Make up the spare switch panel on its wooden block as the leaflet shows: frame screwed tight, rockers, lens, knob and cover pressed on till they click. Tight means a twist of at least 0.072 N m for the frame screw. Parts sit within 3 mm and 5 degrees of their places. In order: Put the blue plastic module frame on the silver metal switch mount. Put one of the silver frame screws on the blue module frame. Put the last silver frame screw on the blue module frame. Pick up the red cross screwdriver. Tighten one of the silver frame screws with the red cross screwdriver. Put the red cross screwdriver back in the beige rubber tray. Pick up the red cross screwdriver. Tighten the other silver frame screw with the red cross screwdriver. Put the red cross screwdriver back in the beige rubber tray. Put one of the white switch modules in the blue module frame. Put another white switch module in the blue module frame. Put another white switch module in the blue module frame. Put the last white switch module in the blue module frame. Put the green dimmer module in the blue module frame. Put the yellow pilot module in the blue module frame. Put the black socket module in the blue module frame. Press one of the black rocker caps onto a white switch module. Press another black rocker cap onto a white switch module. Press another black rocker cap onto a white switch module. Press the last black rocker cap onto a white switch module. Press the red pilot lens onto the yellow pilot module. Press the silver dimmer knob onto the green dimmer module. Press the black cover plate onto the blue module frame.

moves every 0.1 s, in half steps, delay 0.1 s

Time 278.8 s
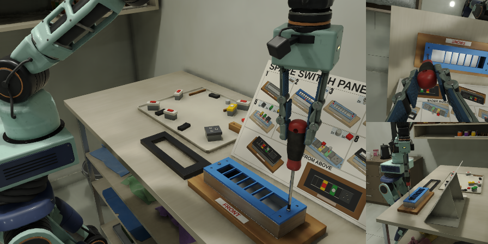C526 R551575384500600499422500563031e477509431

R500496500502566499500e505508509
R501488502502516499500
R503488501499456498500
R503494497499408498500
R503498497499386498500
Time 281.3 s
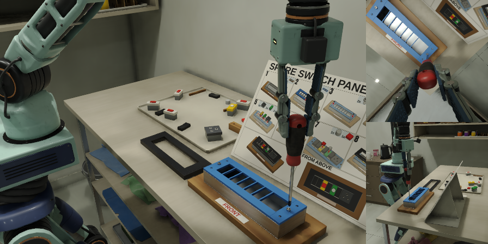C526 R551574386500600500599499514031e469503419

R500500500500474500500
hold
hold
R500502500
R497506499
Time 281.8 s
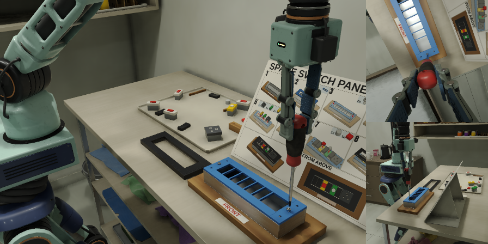C526 R551574386500600501590500544031e469504417

R497510499
R500510500
R500506500
R500502500
R500500500497500499500
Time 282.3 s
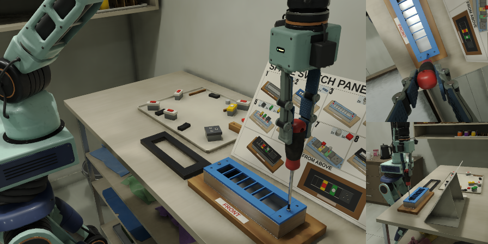C526 R551576385500600501590500544031e469504417

hold
hold
hold
R501504497
R502508499
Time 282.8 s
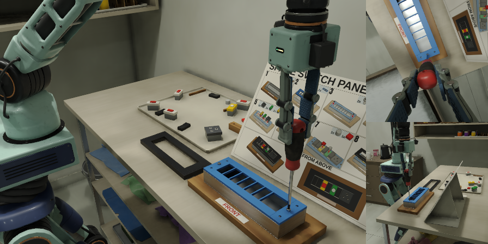C526 R551576386500600500590500544031e469503418

R500500500500500500500
hold
hold
R500500500
hold
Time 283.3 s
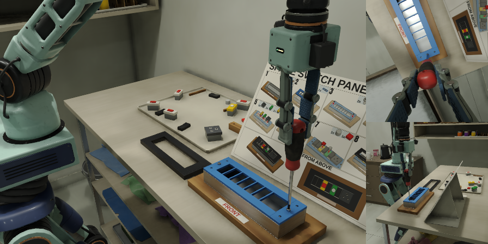C526 R551576386500600501590500544031e469503417

hold
R503502501498548501500
R503504503498596501500
R503506503500616500500
R503506501500616500500
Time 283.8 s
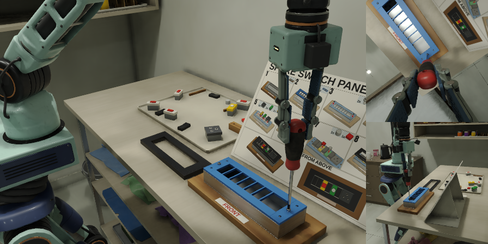C526 R551576386500600500599500510031e470504419

R504506501500616500500
R507506502500616500500
R506506500500616500500
R506506500500616500500
R504506499500616500500
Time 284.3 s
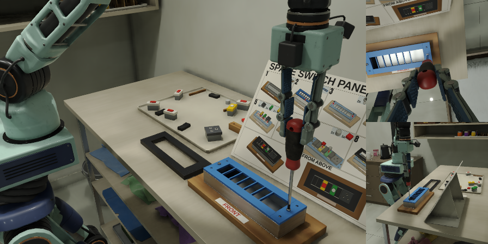C526 R552576386500600500555500417031e472505423

R504508499500614500500
R504508499500616500500
R504508499500616500500
R503508497500616500500
R501508497500616500500
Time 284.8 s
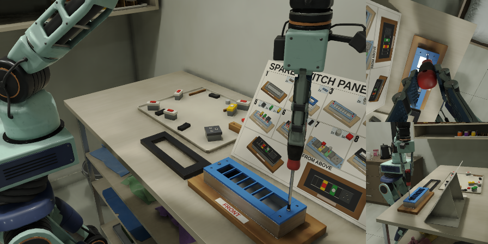C526 R552576385500600500452500412031e474507426

R501508497500616500500
R501508497500618500500
R499508498500616500500e509506520
R499510498500616500500e509506522
R498510501500616500500
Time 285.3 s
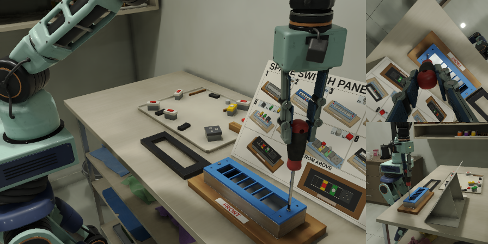C526 R552576384500600500400500503031e476509428

R501510502498616501500
R501510502499616503500
R498508501500610500500
R498502501500570500500
R501494502500516500500
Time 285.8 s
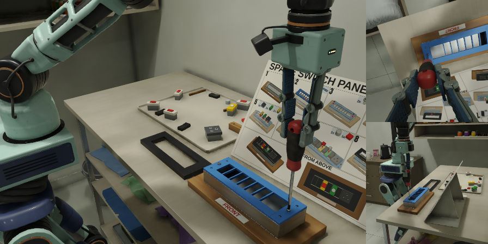C526 R551576384500600500454500589031e478510432

R504492501500454500500
R504494499499408498500
R501498497499390498500
R503498501500386500500
R504498501500384500500
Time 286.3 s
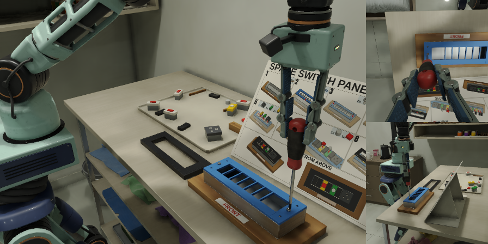C526 R552575384500600500419501559031e477509431

R504498501500386500500
R503498501499384498500
R501500504501384497500e496496495
R499498504500384500500
R501500504498386501500
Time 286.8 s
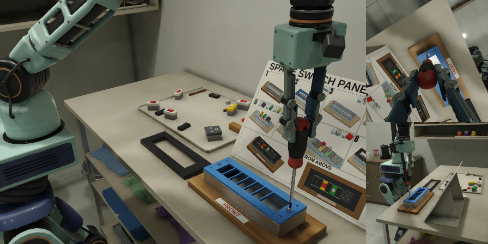C526 R552575385501600500410501456031e475508428

R501498502500384500500
R499500503500384500500
R499500503499384498500
R497498503499384498500
R496498501500386500500
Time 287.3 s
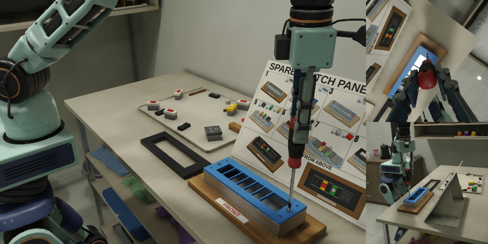C526 R552575386500600500498500400031e473506425

R496500501500384500500
R496500501500384500500
R496498501499384498500
R497498499499382498500
R497498499499384498500
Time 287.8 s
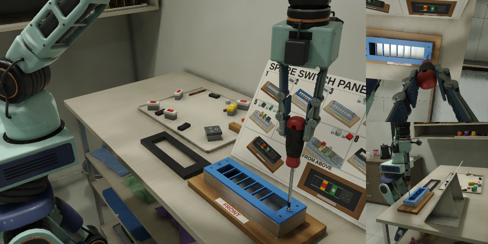C526 R551575386500600500588500452031e471504421

R497500499500384500500
R497500497498392501500
R499500496500432500500
R500498500
hold
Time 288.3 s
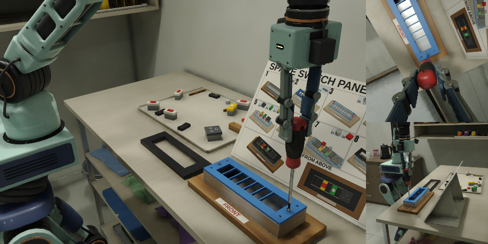C526 R551575385500600500591500542031e469503417

hold
R500502500499500498500
R500506500
R498508501498498501500
R500510500
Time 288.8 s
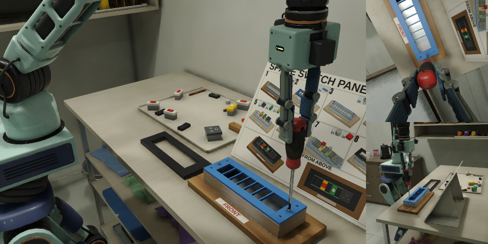C526 R551575386501600500590499544031e468503417

R500508500
hold
hold
hold
R502504499500550500500
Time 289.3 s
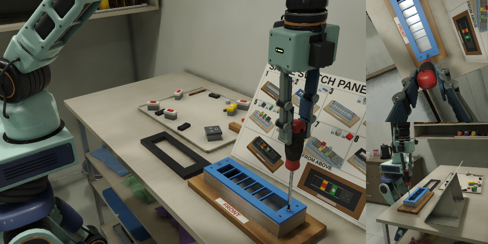C526 R551576386500600500590500545031e468503418

R503504501500598500500
R505506503500616500500
R506506504500618500500
R505506503500618500500
R507506502500616500500
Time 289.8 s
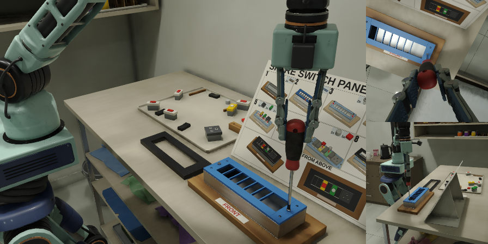C526 R551576386500600500591500458031e470504421

R506506500500618500500
R506506500500618500500
R506506498500616500500e513510519
R504506499500618500500
R504506499500620500500
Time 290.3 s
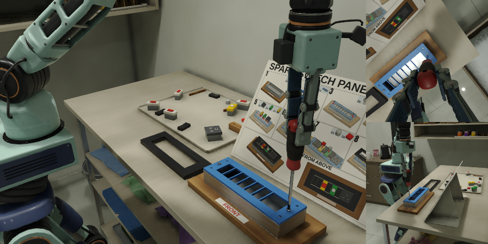C526 R552576386500600500505500400031e473506424

R503508497500618500500
R503508497500618500500
R501508497500618500500
R501508497500616500500
R499508498498618501500
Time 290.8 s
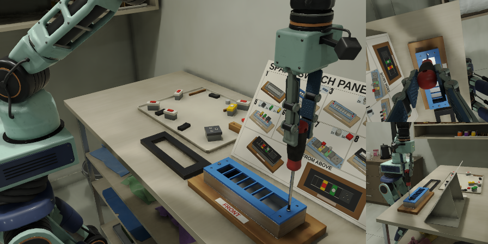C526 R552576385500600500414500449031e475508427

R500508500498618501500
R499508498498616501500
R499508498500618500500
R497510499500618500500e507508523
R499510503498616501500e509508527
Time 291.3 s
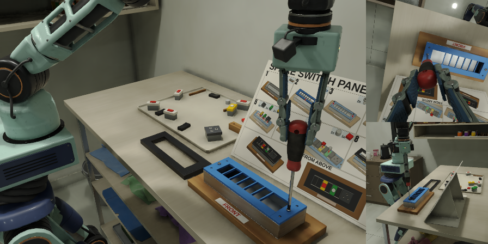C526 R551576384500600501416500554031e477509430

R499508504499610503500e509508522
R501500502499570503500e506504511
R500494500500518500500
R502492499500456500500
R502492499499410498500
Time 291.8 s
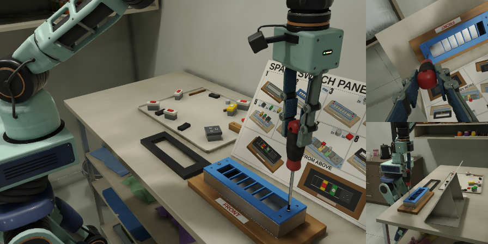C526 R551575384500600500457500590031e478510433

R504498499499388498500
R504498501500386500500
R504498501500384500500
R503500501499384498500
R503500501499384498500
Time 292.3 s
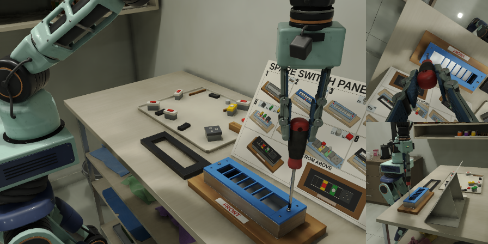C526 R552575384500600500400500508031e477509429

R501498504500386500500
R503498503500384500500
R501498504500384500500
R499498504500384500500e494496496
R499500503499384498500
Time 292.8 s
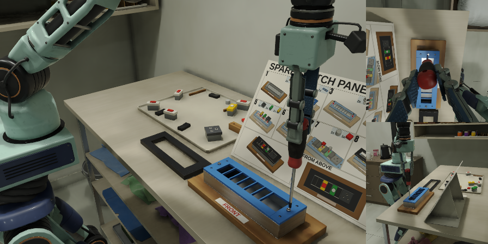C526 R553575385500600500446500416031e475507426

R499500503499386498500
R497498503500384500500
R497498503500382500500
R496500501500384500500
R496500501499386498500
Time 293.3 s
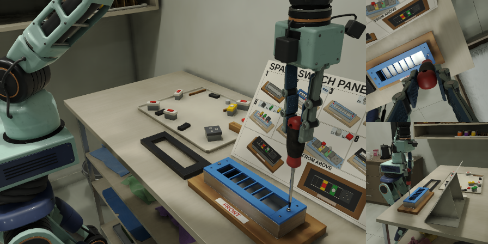C526 R552575386500600500550500413031e472505424

R496500499499382498500
R496498499498382501500
R497498499498386501500
R497500499500384500500
R497500497500392500500
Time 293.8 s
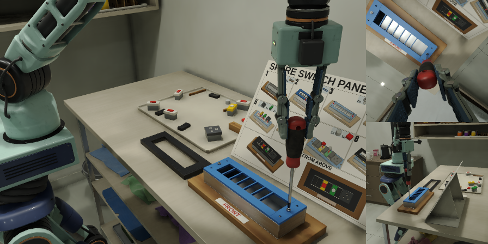C526 R551575386500600500600500504031e470503420

R499498498499432498500
R500498500500476500500
R500500500500496500500
hold
hold
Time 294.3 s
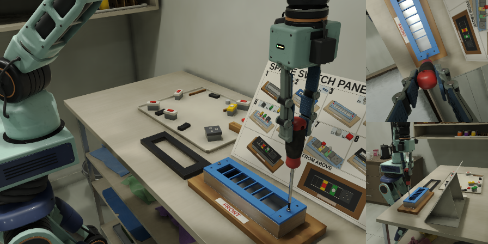C526 R551575386500600500590500544031e469503418

R499500503
R499504503
R501508502
R500510500
hold
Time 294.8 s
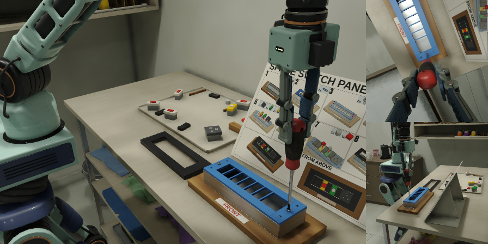C526 R551576386500600500590500544031e468503418

hold
hold
R501504502501548502500
R503504503503596501500
R503504503501616502500
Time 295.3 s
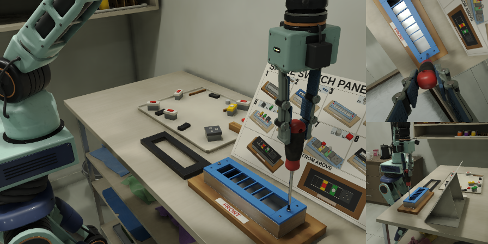C526 R551576386500600500598500521031e469503418

R503504503501616502500
R503504503500616500500e511506522
R505504503502618499500
R505504503502618499500
R506506500503618501500
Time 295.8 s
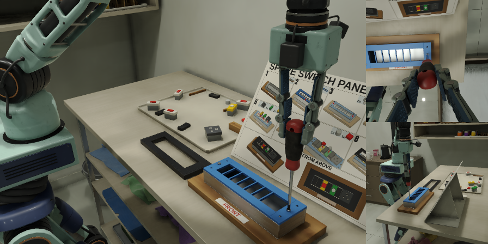C526 R551576386500600500565500424031e471504423

R504506501502618499500
R504506501502618499500
R504506501500618500500
R504506499502616499500
R503506497502616499500
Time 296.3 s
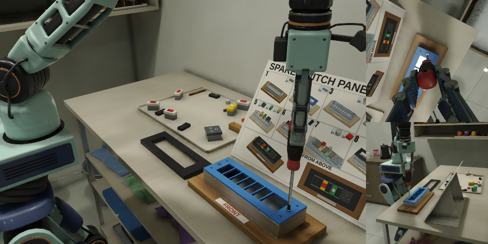C526 R552576386500600499462499408031e474507426

R501506497502618499500
R502506499500618500500
R500508500500618500500e511508520
R499508498500618500500
R500508500500618500500
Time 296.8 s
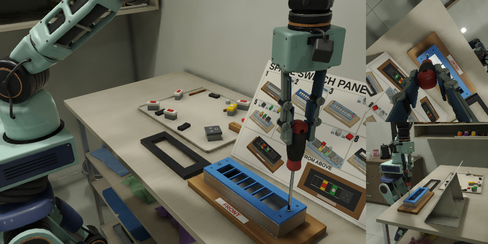C526 R552576385500600500400500491031e476509429

R500508500500618500500
R498508501500618500500
R498508501501616502500
R499508503501610502500
R499500503501570502500
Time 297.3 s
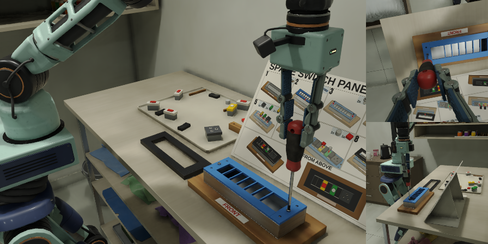C526 R551576384500600500445500583031e478510432

R501492502500518500500
R502490499500456500500
R502494499500410500500
R504498499502388499500
R504498499501386497500e497498490
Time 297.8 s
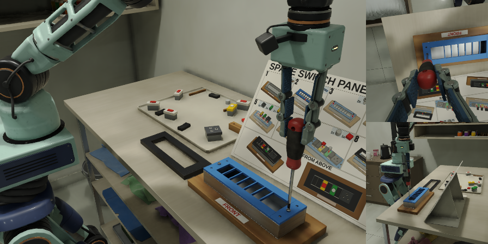C526 R551575385500600500426500567031e477510432

R504498499499386498500
R503498503499384498500
R503498503500384500500
R501500504500384500500
R501500502499384498500
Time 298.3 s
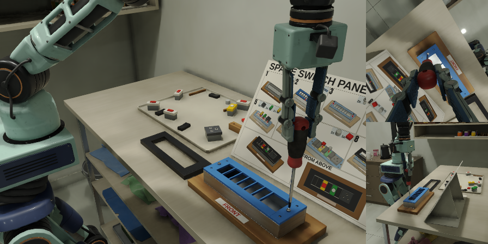C526 R552575385500600500406500467031e476509429

R501498504499382498500
R499498504500382500500
R499500504500384500500
R499500503500384500500
R496498501499384498500
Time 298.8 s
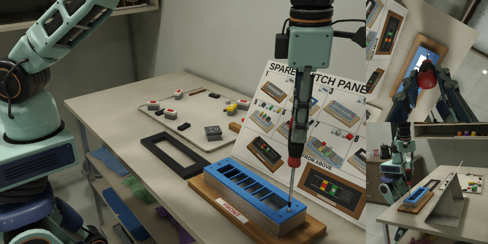C526 R552575386500600500487500401031e474507426

R497498503499384498500
R497498503500382500500
R498500501500384500500
R497500499500384500500
R496498499499384498500
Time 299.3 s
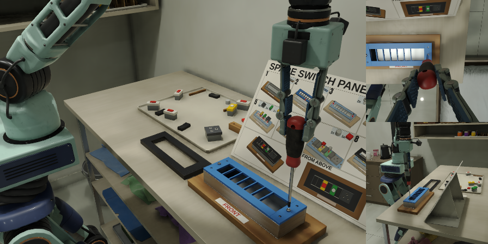C526 R552575386500600500582500442031e472505423

R496498499499384498500
R495500497499382498500
R497500497500392500500
R499498498500432500500
hold
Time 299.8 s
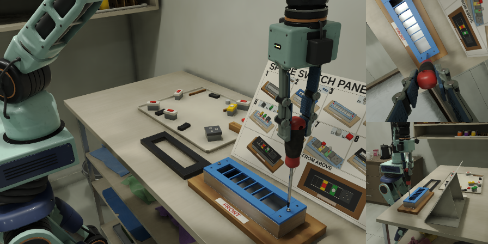C526 R551575386500600500592500540031e469503418

R500500500500496500500
hold
hold
R500504500
R499506498
R499510498
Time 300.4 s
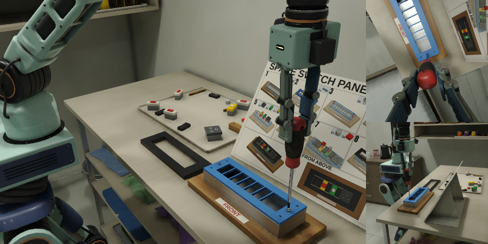C526 R551575386500600500590500544031e469503418

R500512500
hold
hold
hold
R501506502500548500500e507500515
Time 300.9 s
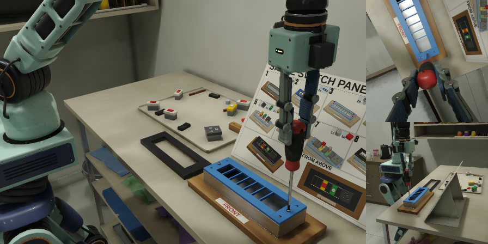C526 R551576386500600500590500544031e469503418

R503506503500596500500
R506506504501614502500
R505506503501616502500
R504506501500618500500
R504506501500618500500
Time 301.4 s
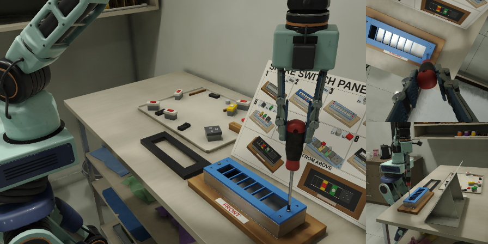C526 R551576386500600500591500458031e471504422

R504506501500618500500
R504506501500618500500
R504508499500618500500
R506508498502618499500
R503508497502616499500
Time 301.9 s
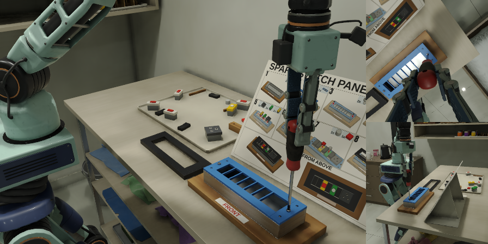C526 R552576386500600500505500400031e473506425

R504508499500618500500
R504508499500618500500
R503508497500618500500
R501508497500618500500e510508518
R501508497500616500500e511508520
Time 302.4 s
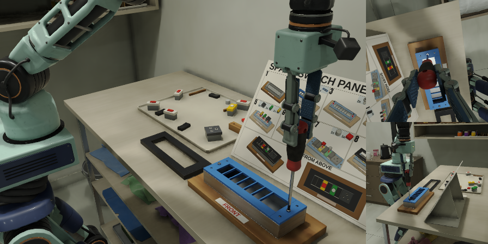C526 R552576385500600500413500450031e475508427

R499510498500618500500
R499510498500614500500
R500510500500586500500
R503500501500464500500
hold
